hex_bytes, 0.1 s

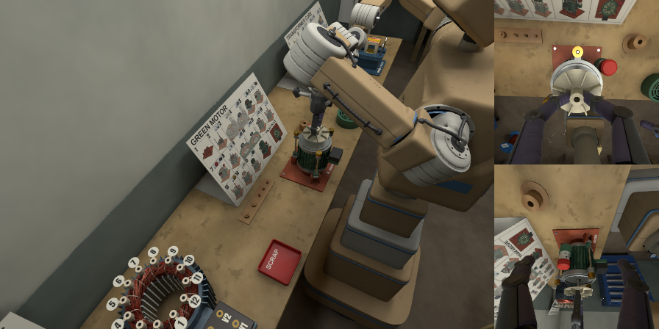R 255 682 845, -30 84 -45, 83 0 -56, 126, tips 0 -75 146, 0 74 147. L 173 654 703, 0 100 0, 42 0 91, 16, tips 0 17 146, 0 -16 147. Base. Camera 862, -7 76 65, 100 9 0

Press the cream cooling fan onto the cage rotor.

8008008008008008000138008008008008008007F97FD810800800800FDD800800800800800800800800800
